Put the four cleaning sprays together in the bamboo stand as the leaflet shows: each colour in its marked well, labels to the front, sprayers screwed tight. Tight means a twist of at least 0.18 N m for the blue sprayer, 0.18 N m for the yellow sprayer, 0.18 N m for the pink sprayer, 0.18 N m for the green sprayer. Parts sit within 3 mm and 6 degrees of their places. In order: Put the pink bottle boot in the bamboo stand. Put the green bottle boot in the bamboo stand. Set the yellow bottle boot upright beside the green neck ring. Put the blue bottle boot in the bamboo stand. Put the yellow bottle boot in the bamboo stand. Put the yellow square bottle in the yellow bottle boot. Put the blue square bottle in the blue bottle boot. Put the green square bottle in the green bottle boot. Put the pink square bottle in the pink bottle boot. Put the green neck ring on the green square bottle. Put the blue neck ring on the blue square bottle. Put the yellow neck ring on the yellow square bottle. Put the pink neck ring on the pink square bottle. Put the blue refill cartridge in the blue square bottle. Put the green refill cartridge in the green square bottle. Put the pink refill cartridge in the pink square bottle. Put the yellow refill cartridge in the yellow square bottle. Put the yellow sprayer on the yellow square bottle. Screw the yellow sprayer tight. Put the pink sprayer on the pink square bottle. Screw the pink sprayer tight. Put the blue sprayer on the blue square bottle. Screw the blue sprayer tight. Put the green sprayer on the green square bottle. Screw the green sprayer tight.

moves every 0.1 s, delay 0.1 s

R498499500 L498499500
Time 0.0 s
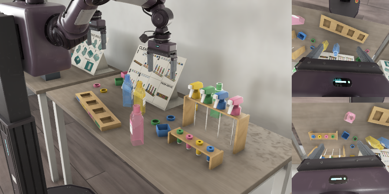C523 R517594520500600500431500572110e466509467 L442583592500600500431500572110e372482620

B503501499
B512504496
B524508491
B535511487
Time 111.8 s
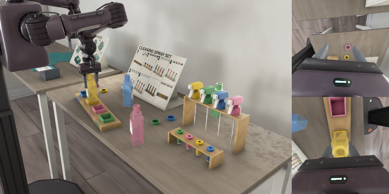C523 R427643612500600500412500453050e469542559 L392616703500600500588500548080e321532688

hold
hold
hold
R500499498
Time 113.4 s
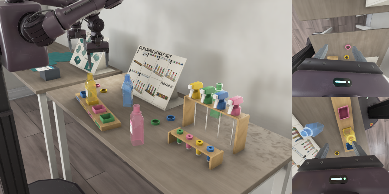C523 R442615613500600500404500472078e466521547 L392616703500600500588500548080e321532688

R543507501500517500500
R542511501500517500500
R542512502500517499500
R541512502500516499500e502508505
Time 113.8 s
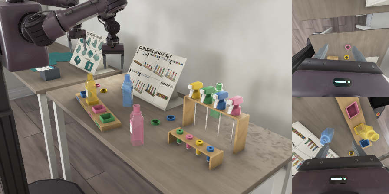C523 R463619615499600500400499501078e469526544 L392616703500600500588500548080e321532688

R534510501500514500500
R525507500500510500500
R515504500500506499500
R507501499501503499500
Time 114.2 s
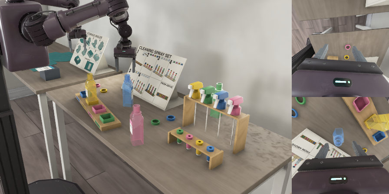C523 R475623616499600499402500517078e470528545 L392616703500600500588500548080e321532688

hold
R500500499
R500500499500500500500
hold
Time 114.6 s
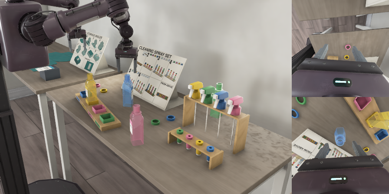C523 R476623616500600500402500518078e470529545 L392616703500600500588500548080e321532688

hold
hold
R499506498
R500514498500501499500
R501526498
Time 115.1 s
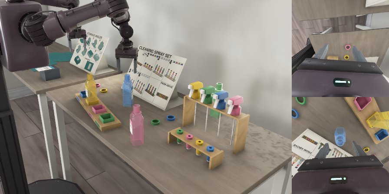C523 R476625615500600500402500519078e471530546 L392616703500600500588500548080e321532688

R500535498
R499540498e502520510
R500537499e501519511
R500523499e500514509
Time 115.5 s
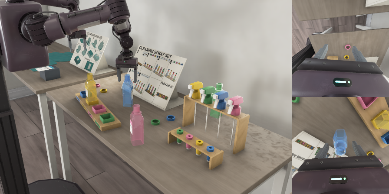C523 R476639615500600499402500519078e471537548 L392616703500600500588500548080e321532688

R499510498
hold
hold
hold
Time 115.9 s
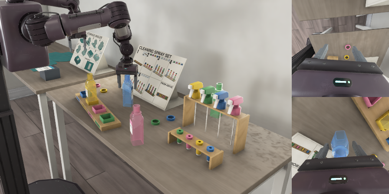C523 R476646615500600500402500519078e472540550 L392616703500600500588500548080e321532688

hold
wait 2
R500499498
R501499498
hold
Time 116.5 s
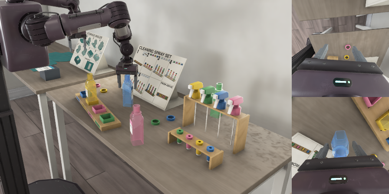C523 R476646615501600500402501519078e472540550 L392616703500600500588500548080e321532688

hold
hold
R499500499500500500465
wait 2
R500499498
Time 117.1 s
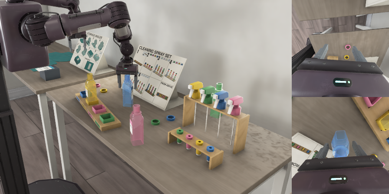C523 R476646615500600500402501519078e472540550 L392616703500600500588500548080e321532688

hold
hold
hold
hold
R499494500500497500500
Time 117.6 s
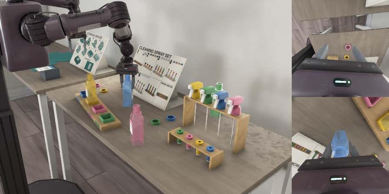C523 R476646615501600500402501519050e472540550 L392616703500600500588500548080e321532688

R497484502500492500490
R493480507501484500500
R489485512501474501500
R486490515500467500500e490489521
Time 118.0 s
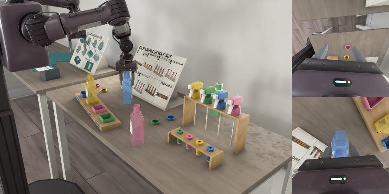C523 R475640618500600500400500501050e470536551 L392616703500600500588500548080e321532688

R484493516500465500500e489489522
R483493514500465500500e489490520
R483493512500465500500e489490518
R482494510500465500500e489491516
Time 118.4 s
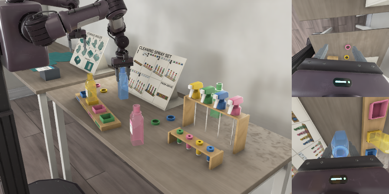C523 R468637624500600500411500455050e467532558 L392616703500600500588500548080e321532688

R480494509501466500500e489491515
R479493508501466500500e489490514
R480493507500465500500e491495512
R479494505500465500500e493499510
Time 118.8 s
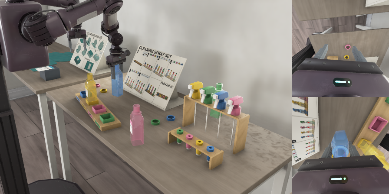C523 R460635629500600500447500415050e462526563 L392616703500600500588500548080e321532688

R479494504500465500500
R479493504500465500500
R478494503500465500500
R478495502500465500500
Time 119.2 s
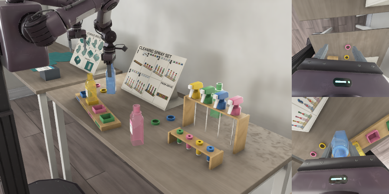C523 R449632632500600499506499400050e457522568 L392616703500600500588500548080e321532688

R478495501500465501500
R478496500501466500500e486489510
R478497501501466500500e485489511
R478498501500465500500e485491511
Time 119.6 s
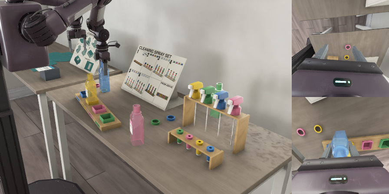C523 R441631633500600500551500414050e453519571 L392616703500600500588500548080e321532688

R477499500500465500500e484493511
R478499500500465500500e484493510
R478498500500465500500e483493510
R478499501500466500500e488497509
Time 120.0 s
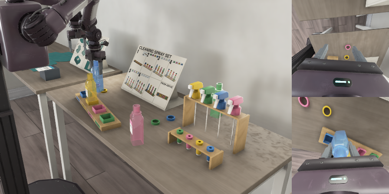C523 R430631634501600500591499459050e444513576 L392616703500600500588500548080e321532688

R478500502500465501500e493503509
R479501502500465501500e496507509
R479501503501465500500e497509509
R481501503501469500500e496508509
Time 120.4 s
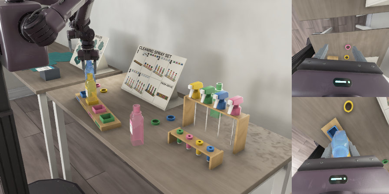C523 R421631635500600500600500506050e442514579 L392616703500600500588500548080e321532688

R485501502500476500500e494506508
R489500502500483500500e497506506
R494499500500491500500e501507504
R498499499500496500500e502505502
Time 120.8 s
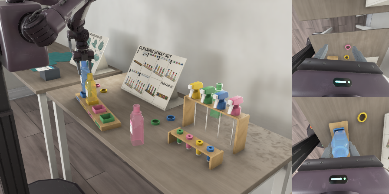C523 R414632637500600500590500544050e440517581 L392616703500600500588500548080e321532688

hold
hold
hold
hold
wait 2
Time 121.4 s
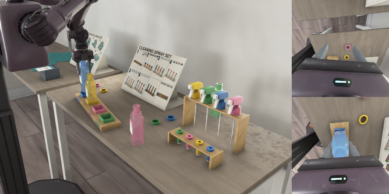C523 R414632637500600500588500547050e441518582 L392616703500600500588500548080e321532688

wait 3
R498501498
R498503498
R498505498
R499508499
R500515499e504516506
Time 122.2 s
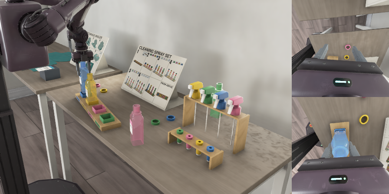C523 R413634637500600500588500547050e441519582 L392616703500600500588500548080e321532688

R500521499e507524507
R500516498e507521505
R500507498e505512502
Re502506501
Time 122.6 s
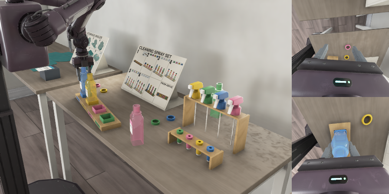C523 R413642637500600500588500547050e444527585 L392616703500600500588500548080e321532688

hold
hold
hold
R500500499500500500528
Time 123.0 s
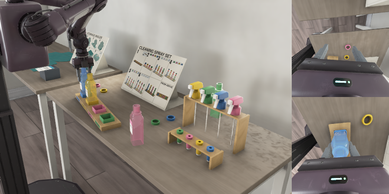C523 R413642637500600500588500547050e444528585 L392616703500600500588500548080e321532688

hold
hold
R499499498
hold
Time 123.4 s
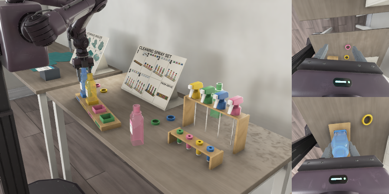C523 R413643637500600500588500547055e444528585 L392616703500600500588500548080e321532688

hold
hold
hold
R500497498
R500485498
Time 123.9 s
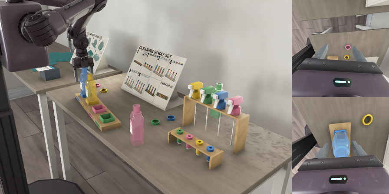C523 R413642637500600500588500547078e444528585 L392616703500600500588500548080e321532688

R500471499
R500460499
R501454497
R507456495500502500500
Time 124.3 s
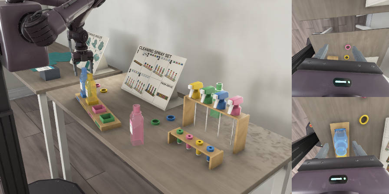C523 R413628637500600500588500547078e444518579 L392616703500600500588500548080e321532688

R516464492500505500500
R529477488500509500500
R540488483500513500500
R546496480500515500500e519498475
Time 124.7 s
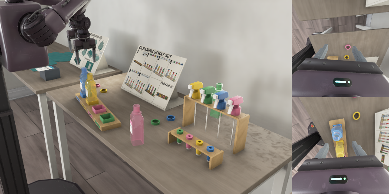C523 R423615633501600500593499537078e451513568 L392616703500600500588500548080e321532688

R546502480500515500500e518500476
R545504481500515500500
R545505480500514500500
R546505480500514500500
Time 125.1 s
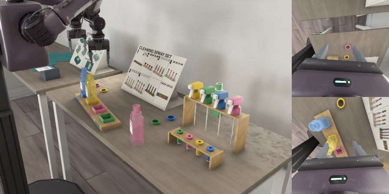C523 R441616626500600500598500517078e457513559 L392616703500600500588500548080e321532688

R546504481500515500500
R546504481500515500500
R545505480500515500500
R545505480500515499500e514517482
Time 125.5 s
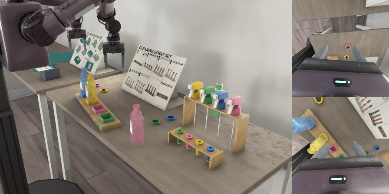C523 R462618618500600500600500495078e463516549 L392616703500600500588500548080e321532688

R546504480500515499500e515523484
R546505480500514500500e511519487
R544505481500514500500
R537504483500512499500
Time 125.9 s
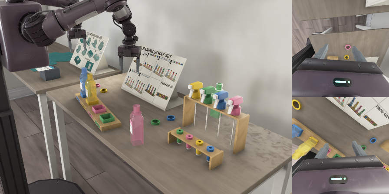C523 R485621609500600500595500469078e470524540 L392616703500600500588500548080e321532688

R527502488500509499500
R515501493500505500500
R504500497500502500500
hold
